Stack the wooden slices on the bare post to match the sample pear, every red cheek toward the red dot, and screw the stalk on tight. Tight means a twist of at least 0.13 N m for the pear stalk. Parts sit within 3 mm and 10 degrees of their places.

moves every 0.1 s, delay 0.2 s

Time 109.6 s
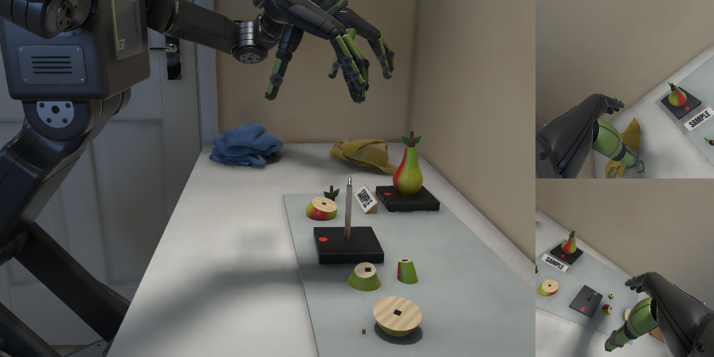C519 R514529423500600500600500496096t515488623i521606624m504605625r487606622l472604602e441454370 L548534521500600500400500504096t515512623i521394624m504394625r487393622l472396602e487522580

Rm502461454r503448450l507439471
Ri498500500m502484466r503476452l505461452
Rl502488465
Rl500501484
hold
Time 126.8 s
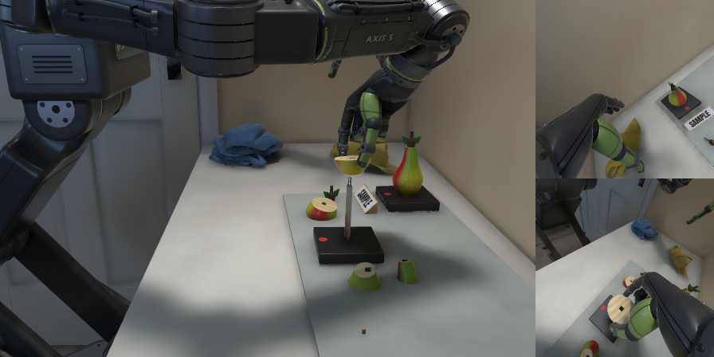C519 R531555434475594478472515595035t515511625i515578626m506545563r490543556l478541551e485507393 L548534522500600500400500504096t515512623i521394624m504394625r487393622l472396602e486521580

hold
hold
R499500500500500499500
R497501501500499498500
R496502501500499497500
R498503501
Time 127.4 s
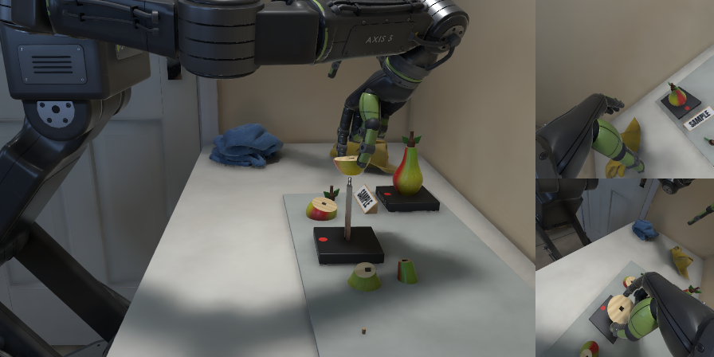C519 R530555434475594477471515595035t515511625i515578626m506545563r490543556l478541551e485507392 L548534522500600500400500504096t515512623i521394624m504394625r487393622l472396602e486521580

R499503500
R499504500
R499504500
R499503500
R499502500
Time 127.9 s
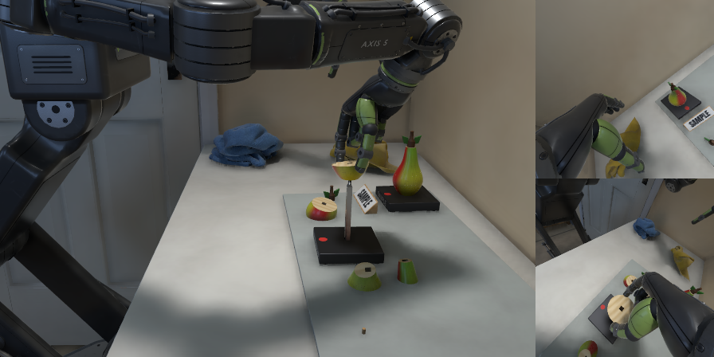C519 R530557434478595477471516594035t515511625i515578626m506545563r490543556l478541551e484508391 L548534521500600500400500504096t515512623i521394624m504394625r487393622l472396602e486521580

hold
hold
hold
R499500500
R499503500
R499506500
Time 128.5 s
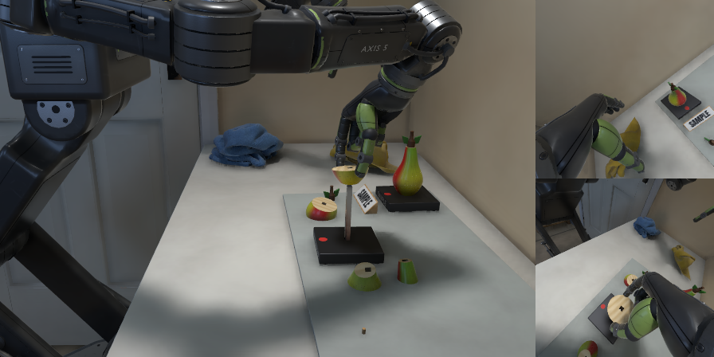C519 R530559434478595477471516594035t515511625i515578626m506545563r490543556l478541551e484509391 L548534521500600500400500504096t515512623i521394624m504394625r487393622l472396602e486521580

R499508500
R499510501
R499513501
R499515500
R499517500
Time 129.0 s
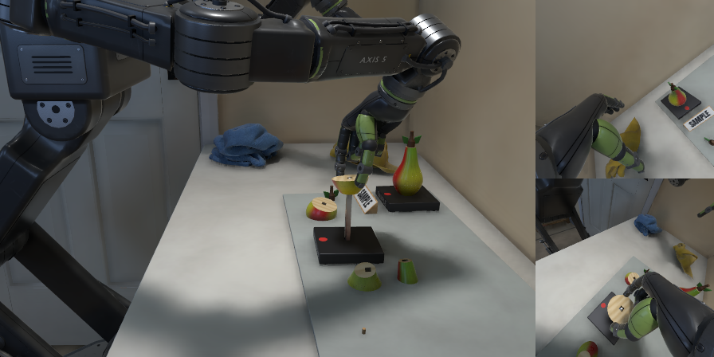C519 R530564434478595477471516594035t515511625i515578626m506545563r490543556l478541551e484511392 L548534521500600500400500504096t515512623i521394624m504394625r487393622l472396602e486521580

R499517500
R498517500
R498516500
R499516500
R499517500
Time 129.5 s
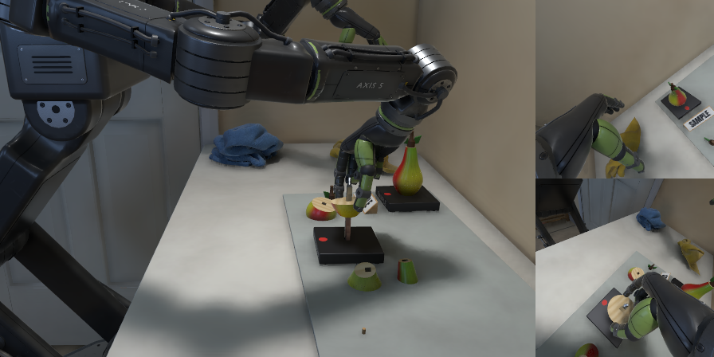C519 R530573434478595477471516594035t515511624i515578626m506545563r490543556l478541551e483515393 L548534522500600500400500504096t515512623i521394624m504394625r487393622l472396602e486521580

R499516501
R499513500
R499510500
R499506500
hold
